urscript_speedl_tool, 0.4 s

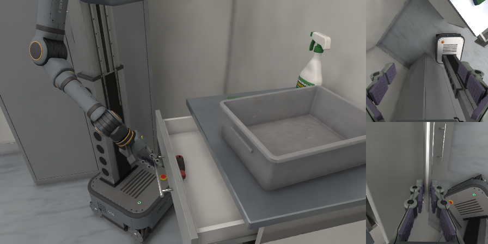R -97 613 672, 56 82 13, -80 57 -18, 11. L 214 113 1202, 0 100 0, -53 0 -85, 106. Camera 650, 0 55 84, 100 0 0

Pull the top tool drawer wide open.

speedl(in_tool([0.001, 0.209, -0.129, -0.44, 0.02, -0.01]), a=5) # right
rq_move(255) # right
speedl(in_tool([0.000, 0.000, 0.000, 0.00, 0.00, 0.00]), a=5) # left
rq_move(0) # left
